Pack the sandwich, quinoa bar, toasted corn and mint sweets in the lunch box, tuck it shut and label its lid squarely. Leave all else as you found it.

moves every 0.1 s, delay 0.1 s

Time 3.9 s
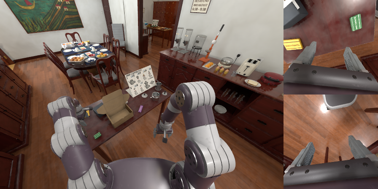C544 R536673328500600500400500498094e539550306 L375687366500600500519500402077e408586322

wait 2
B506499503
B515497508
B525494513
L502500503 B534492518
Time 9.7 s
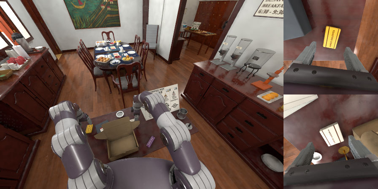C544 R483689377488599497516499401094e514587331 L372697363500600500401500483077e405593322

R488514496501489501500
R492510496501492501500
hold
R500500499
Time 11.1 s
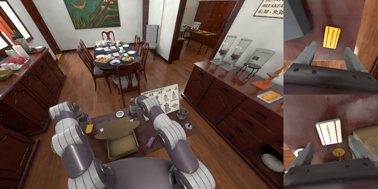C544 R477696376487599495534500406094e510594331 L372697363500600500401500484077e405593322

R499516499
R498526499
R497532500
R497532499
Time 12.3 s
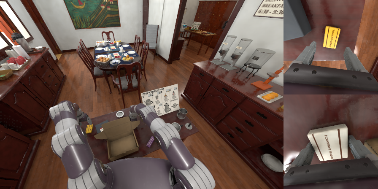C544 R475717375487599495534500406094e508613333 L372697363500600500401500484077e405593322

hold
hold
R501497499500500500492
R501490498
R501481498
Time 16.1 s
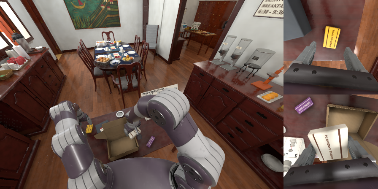C544 R481664332492599513420501441085e515550295 L372697363500600500401500484077e405593322

R477547494499516501500e464537515
R480546494499515501500e466539511
R485543495500510501500e474536509
R491538496500504501500
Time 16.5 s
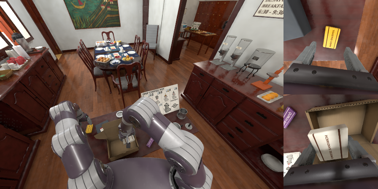C544 R471685329495599513408500461085e500566301 L372697363500600500401500484077e405593322

R496537498
R499538499
R501540499
R501538499
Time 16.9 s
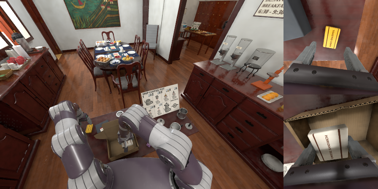C544 R469701329495599513406500465085e493580305 L372696363500600500401500484077e405593322

R501530499
R500521499501500500514
R500510499
hold
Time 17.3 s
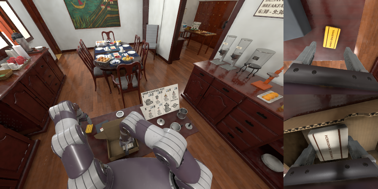C544 R469715328495599513406500465085e491593306 L372696363500600500401500484077e405593322

hold
R501498500
R501488500
R501475500
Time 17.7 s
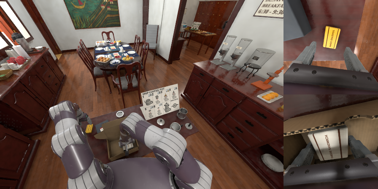C544 R468716328495599513406500465094e491593306 L372696363500600500401500484077e405593322

R501461500
R501454498500501500495
R497462494499506499500
R494476491499513498494
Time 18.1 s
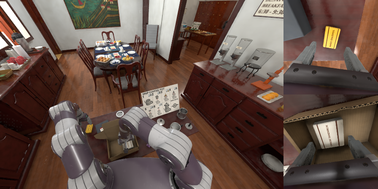C544 R468701329495599514406500465089e493580304 L372696363500600500401500484077e405593322

R496487490499517498500
R502492491498518498495
R515493495498518498500
R527492499499518499495
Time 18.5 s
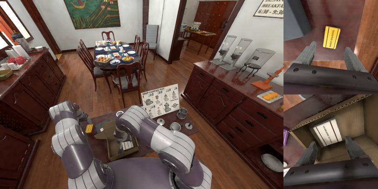C544 R467694325500599513401502487078e493574300 L372696363500600500401500484077e405593322

R539491503500519499500
R546490505500519499495
R550491505500518499500
R551493505500518499495
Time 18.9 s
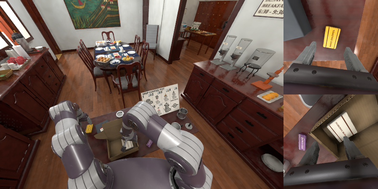C544 R482690326505599511401503516068e501569302 L372696363500600500401500484077e405593322

R550497506500517500500
R549503506501517500495
R546511505502516500500
R542518504503515500500
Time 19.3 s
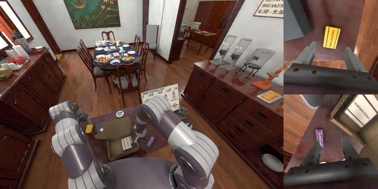C544 R503689329507599509409502541058e513566305 L372696363500600500401500484077e405593322

R533518503503512500500
R524513502502508500500
R512506501501504500500
R504501500501501500503
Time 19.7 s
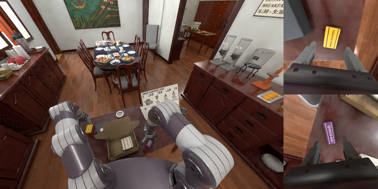C544 R517696331508599511418500557058e523573306 L372696363500600500401500484077e404593322

hold
R501500499501500500495
R501500499
hold
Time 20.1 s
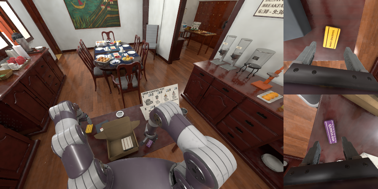C544 R518697331508599512418500558056e524574305 L372696363500600500401500484077e405593322

hold
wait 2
R502511501
R503524502
R503535503499500500500
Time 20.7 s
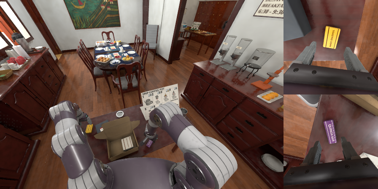C544 R518699331508599512418500558056e524575306 L372696363500600500401500484077e405593322

R503539503
R503533502
R503522501
R502511500
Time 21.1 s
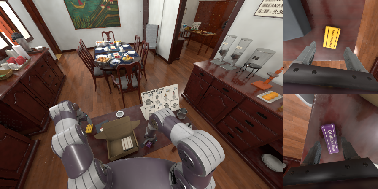C544 R519714332508599510418501558056e523590309 L372696363500600500401500484077e405593322

hold
hold
R501499499501500500471
hold
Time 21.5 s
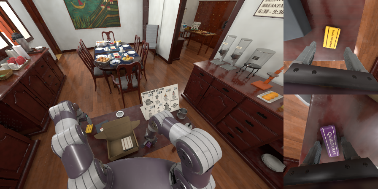C544 R519717333508599511418500558056e523593309 L372696363500600500401500484077e405593322

hold
hold
R501498499
R501491499500500500492
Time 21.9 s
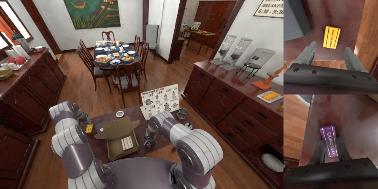C544 R519717333508599511418500558033e524593308 L372696363500600500401500484077e405593322

R500482500
R501473499
R501468498
R501471499
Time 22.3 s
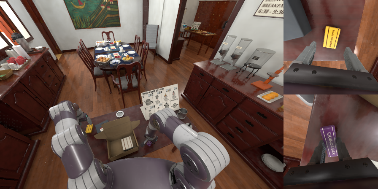C544 R519708333508599512418500558033e524586307 L372696363500600500401500484077e405593322

R502479499499500500500
R502489499
hold
hold
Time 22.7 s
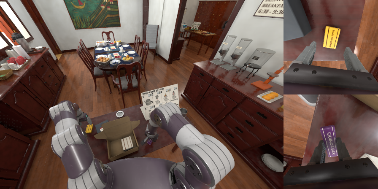C544 R520701333508599511418500557033e525577307 L372696363500600500401500484077e405593322

hold
hold
R491494499500496500500e492494504 Le500502500
R479488499500491500500
R467481499500486500500
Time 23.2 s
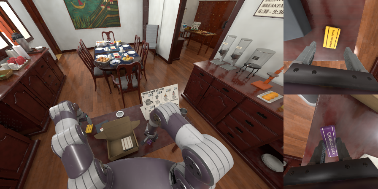C544 R518700333508599511417500556033e523577308 L372697363500600500401500484077e404594322

R459477497499483500500
R454477495498481500500
R451480494498480500500
R452486493499481501500
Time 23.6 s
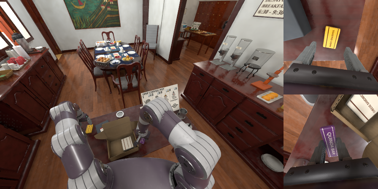C544 R501692332506599512406501534033e512569307 L372697363500600500401500484077e405594322

R454491491500481501500
R454497489500480501500
R454500488500480501500
R452502487500480502500
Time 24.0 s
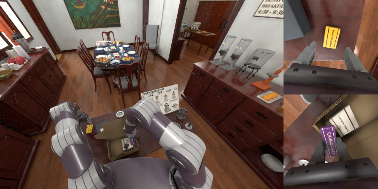C544 R480688329503599513400502506033e501567302 L372697363500600500401500484077e405594322

R452502486500481502500
R453503487500481501500
R457506488501481501500 L501500499
R467514491500486502500 L501507499
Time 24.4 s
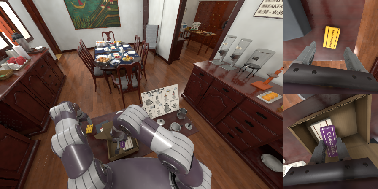C544 R462689324498599513402501481033e491572298 L372697363500600500401500484077e405594322

R479522494500493502500 L500515499
R490530498 L500524499
R498536500 L500531498501501500500
R501540499 L500531498
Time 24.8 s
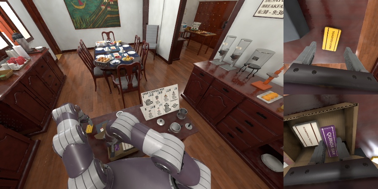C544 R449698321495599513406500465033e484582297 L372704363500600500401500484077e404600323

R502540499 L500527499501500501500
R502531499 L500521499
R502520500 L501514499
R501510500 L502506499
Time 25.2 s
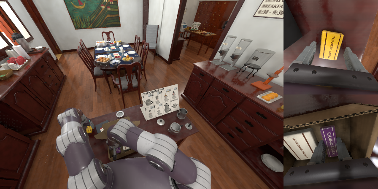C544 R450714321495599513406500465033e481595298 L372716363500600500401500485077e404610324

L501501499
hold
R501499499500500500514 L501498499500500500471
R501499499500500500510
